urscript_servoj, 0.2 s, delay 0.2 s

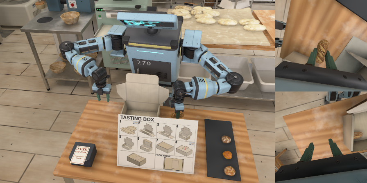R joints 111 64 -103 132 -98 81 -117, 354 -267 132, 0 0 -100, -10 100 0, 50. L joints 89 54 -80 128 76 -92 1, 369 220 117, 0 1 -100, 95 32 0, 27. Torso joints 460. Base. Camera 1398 291 1164, -73 -23 -64, -26 96 -4
servoj([1.9383, 1.1190, -1.8032, 2.3090, -1.7081, 1.4062, -2.0367]) # right
rq_move(139) # right
servoj([1.5455, 0.9417, -1.3968, 2.2363, 1.3226, -1.6083, 0.0254]) # left
rq_move(192) # left
set_torso([0.460])
set_base([0.000, 0.000, 0.0000])

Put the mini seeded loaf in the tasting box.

servoj([1.9349, 1.1190, -1.8052, 2.3073, -1.7101, 1.4031, -2.0380]) # right
servoj([1.5897, 0.5764, -1.4551, 2.0876, 1.3056, -1.6490, 0.0756]) # left
rq_move(195) # left
set_base([0.000, 0.000, -0.0001])
